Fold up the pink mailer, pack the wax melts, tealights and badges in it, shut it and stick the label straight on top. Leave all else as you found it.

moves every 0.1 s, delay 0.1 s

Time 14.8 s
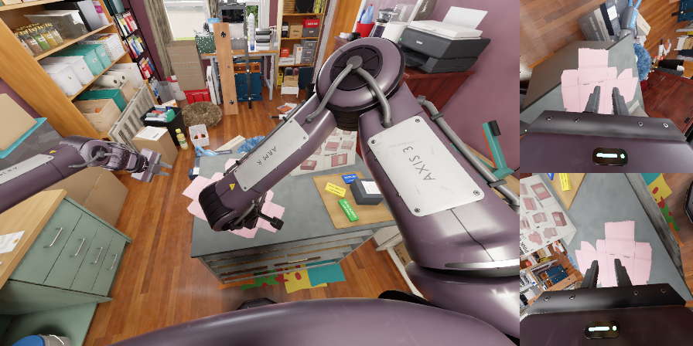C550 R503636325522583552468556424022e536527306 L407636366522583551533444576014e382558258 E491549

L501499499500500500500
hold
hold
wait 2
L501498498
hold
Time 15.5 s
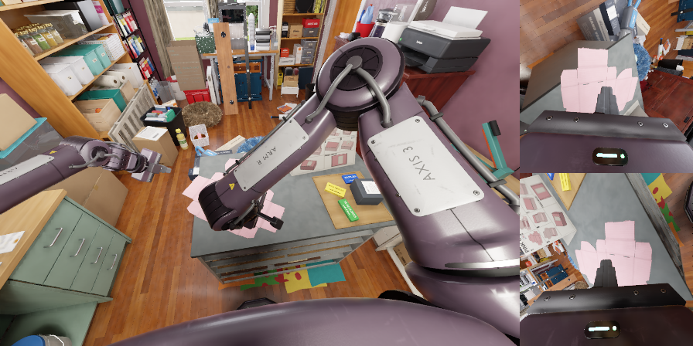C550 R503636325523582552468557424000e536527306 L407636366522583552533444576000e381558258 E491549

R502499499
hold
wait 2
R502501499 L502501499
R502506499e501506500 L502505499e502506504
R501512499e501513500 L501512499e502513504
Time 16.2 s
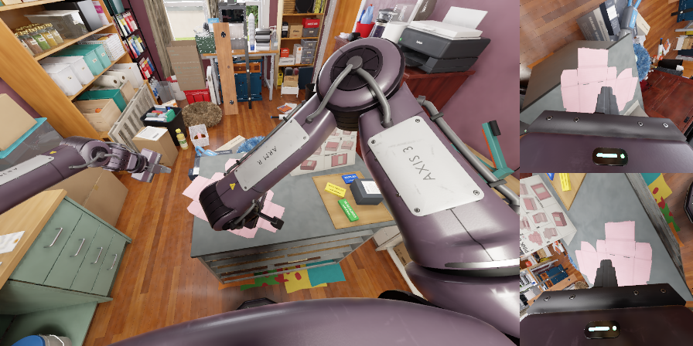C550 R503636325523582552468557424000e536527306 L407636366522583552533444576000e381558258 E491549

R501518499e501519500 L501518499e502520503
R501523499e500524501 L501522499e502523503
R501527499e498527502 L501526499e502525504
R501524499e499524501 L501523499e502523504
R501522499e500522501 L502521498e502522503
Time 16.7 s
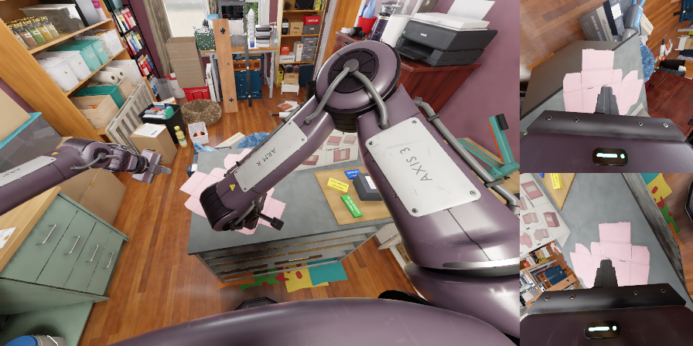C550 R503638325523583552468556424000e536527306 L407638367522583552533444576000e382557258 E491549

R501518499e501520500 L502518498e502521503
R501519498e501520500 L501518498e502521503
R502521499e501522501 L501519499e502522503
R501520499e501522501 L501520499e502522504
R501520499e501521500 L501520499e502522504
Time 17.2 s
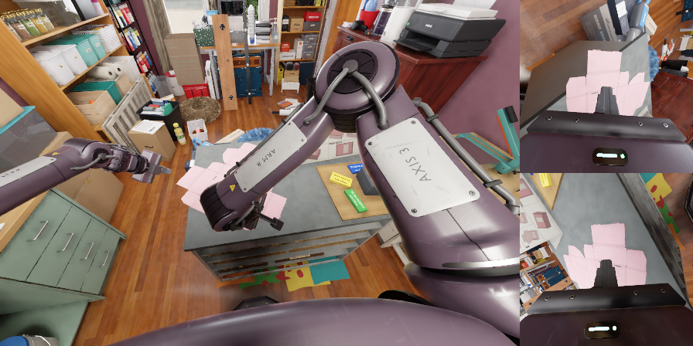C550 R503638325522582552468557424000e535527307 L407638367522583552533444576000e382557258 E491549

R501520499e501521500 L501520499e502522503
R501518499e501520500 L502517499e502522503
R501514499e503517500 L502513499e501520502
R501508499 L501507498e501512503
hold
